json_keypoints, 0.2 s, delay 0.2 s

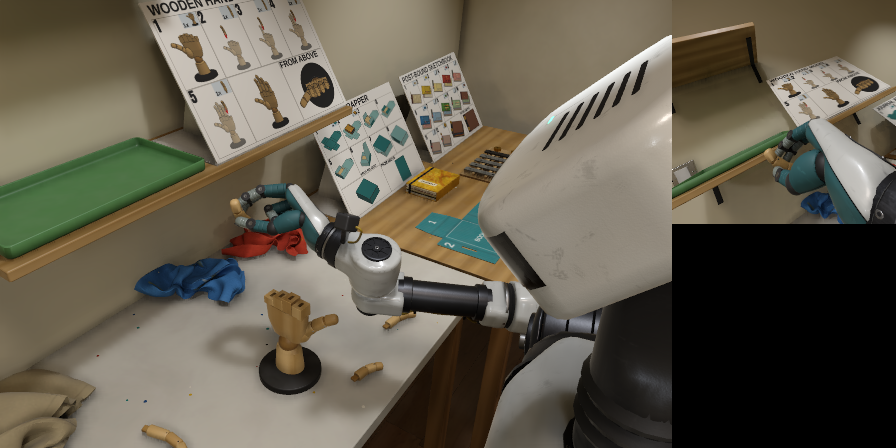R 528 -365 336, 90 41 -16, 43 -75 51, 10, tips 15 34 124, 24 59 125, 6 60 125, -10 43 56, -22 42 51. Base. Camera 61 258 761, 38 -78 -50, -90 -44 0
{"arm": {"points": [419.7, -414.3, 354.3, 521.1, -353.9, 327.9, 534.1, -376.7, 343.3], "thumb": [14.7, 34.1, 123.9], "index": [23.9, 59.1, 124.9], "middle": [6.0, 59.8, 124.7], "ring": [-10.0, 42.6, 56.0], "little": [-21.6, 41.6, 51.1]}, "base": [0.0, 0.0, 0.000]}

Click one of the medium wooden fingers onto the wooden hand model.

{"arm": {"points": [389.7, -409.0, 331.4, 502.9, -369.3, 322.0, 508.1, -387.5, 328.5], "thumb": [16.0, 49.2, 118.8], "index": [22.1, 50.7, 122.2], "middle": [6.0, 52.1, 121.6], "ring": [-10.1, 42.9, 55.9], "little": [-21.2, 41.6, 51.1]}, "base": [0.0, 0.2, 0.000]}
